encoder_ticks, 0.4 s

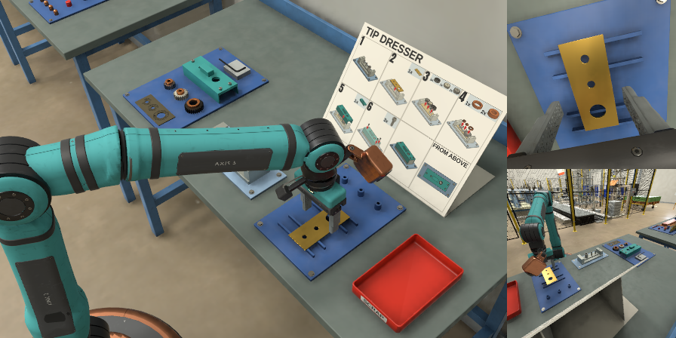R joints 43 1 104 1 73 -23, 513 -412 58, 4 -1 -100, 34 94 0, 75. Camera -177 -740 1018, 56 40 -72, 52 -85 -7
2533,2064,3228,2058,2874,1783,75

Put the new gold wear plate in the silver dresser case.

2529,2070,3231,2052,2877,1789,67
